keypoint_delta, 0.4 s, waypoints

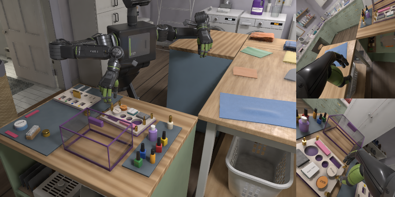R -172 596 1025, 0 100 0, -36 0 -93, 45, tips 15 17 125, 24 77 125, 6 77 125, -10 40 66, -21 39 60. L 326 494 1398, 0 100 -1, -18 1 98, 32, tips 15 -23 124, 24 -70 125, 7 -70 125, -10 -41 66, -21 -39 60. Base. Camera 698, 0 50 87, 100 -1 0

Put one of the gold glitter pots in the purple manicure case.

R373516498480500500518500501t500501500i499499500m500499500r500500500l500500500 L499500501500499503501499495t500500500i500501500m500501500r500500500l500500500
